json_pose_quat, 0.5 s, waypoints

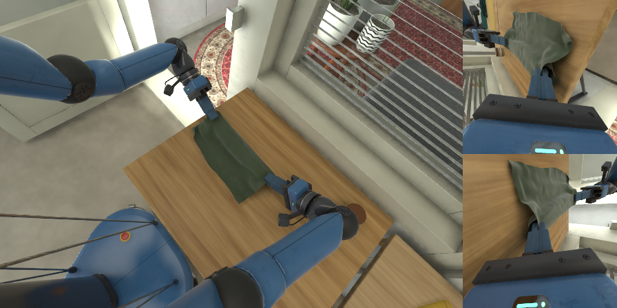R 578 -138 37, 0 84 -54, 0 54 84, 2. L 581 141 40, 0 -84 -55, 0 55 -84, 2. Base. Camera 293 -200 679, 35 27 -90, 76 -65 9
{"right": {"position": [0.578, -0.138, 0.037], "rotation": [0.001, 0.000, -0.879, -0.477], "gripper": 0.002}, "left": {"position": [0.581, 0.141, 0.040], "rotation": [0.002, 0.001, -0.880, 0.475], "gripper": 0.002}, "base": [0.000, 0.000, 0.000]}

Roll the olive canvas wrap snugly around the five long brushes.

{"right": {"position": [0.578, -0.138, 0.049], "rotation": [0.000, 0.001, -0.878, -0.478], "gripper": 0.000}, "left": {"position": [0.581, 0.142, 0.052], "gripper": 0.003}}
